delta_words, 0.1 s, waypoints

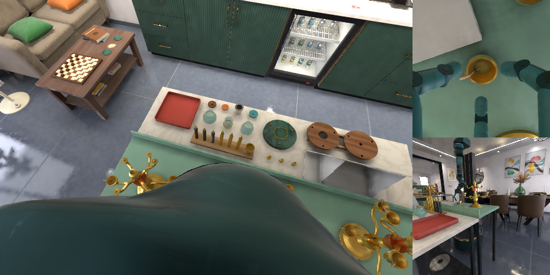R -8 895 115, 0 100 0, -92 0 -39, 55, tips 0 -36 152, 31 18 152, -31 18 152. Base. Camera 1719, 0 89 46, 100 0 0

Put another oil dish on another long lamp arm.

R down 20 ccw 1 close 1t500500500i500501500m500499500 B500500500
